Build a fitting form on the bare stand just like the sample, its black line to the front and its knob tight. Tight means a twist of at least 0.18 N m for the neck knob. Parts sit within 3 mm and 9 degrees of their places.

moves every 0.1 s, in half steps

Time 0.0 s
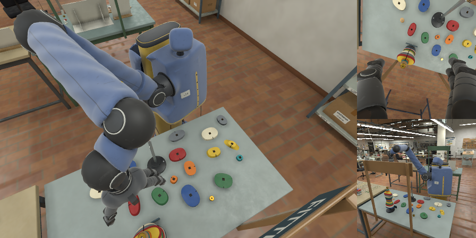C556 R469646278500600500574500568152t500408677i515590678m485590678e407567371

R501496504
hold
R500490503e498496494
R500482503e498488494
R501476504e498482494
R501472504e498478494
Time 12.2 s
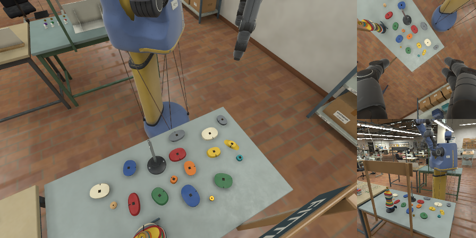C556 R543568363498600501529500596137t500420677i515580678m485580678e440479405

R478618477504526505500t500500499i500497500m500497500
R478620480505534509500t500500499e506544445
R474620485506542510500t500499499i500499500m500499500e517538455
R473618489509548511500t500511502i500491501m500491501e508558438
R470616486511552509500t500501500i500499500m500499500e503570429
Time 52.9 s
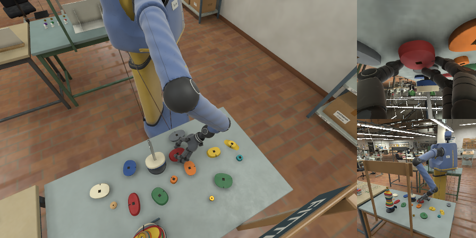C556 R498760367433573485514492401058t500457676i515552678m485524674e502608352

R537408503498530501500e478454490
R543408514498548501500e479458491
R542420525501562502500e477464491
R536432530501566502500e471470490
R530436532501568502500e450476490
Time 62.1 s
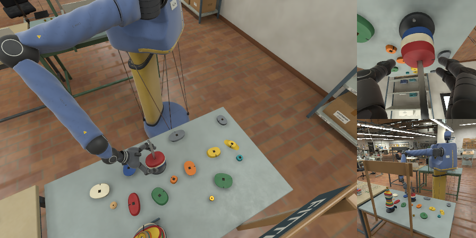C556 R463738346564573523477489597104t500436676i515563678m485562678e358594391

R435450448500506500500t500503500i500495500m500496500
R444456427498526504500m500495500e472496529
R468470412498546510500t500503500i500495500m500495500e467528541
R498490410498558513500t500503500i500495500m500495500e475548529
R527512417499564514500m500497500e493554511
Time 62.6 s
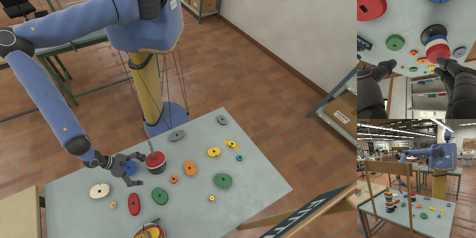C556 R452730325564577503507490599095t500439676i515557678m485557678e351594400

R550532432498564507500t500503500e504564499
R560544444497562500500t500499500e505582503
R559548458493558495500t500502500i500497500m500497500e505600512
R554552470491552492500t500501500i500499500m500499500e507610518
R549556477489546491500t500503500i500498500m500498500
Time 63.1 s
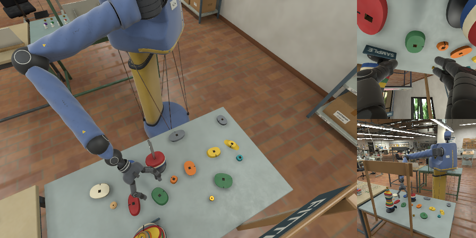C556 R465742309556576468559491580090t500442676i515554678m485554678e351616403

R546562480492538494500i500501500m500501500
R541566481496530498500
R528552487497518500500e531564490
R515532496e520544496
R505514503e512520495
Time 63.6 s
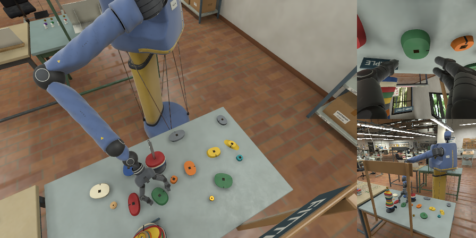C556 R473757303550573453575492566088t500444676i515554678m485554678e357635403

hold
hold
hold
hold
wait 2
R500496500
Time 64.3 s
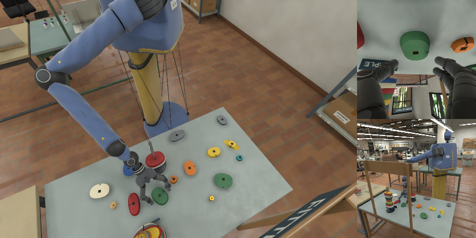C556 R473758304549573453575492566088t500444676i515554678m485554678e358635403

hold
hold
hold
R500510503
R498522501500502500500
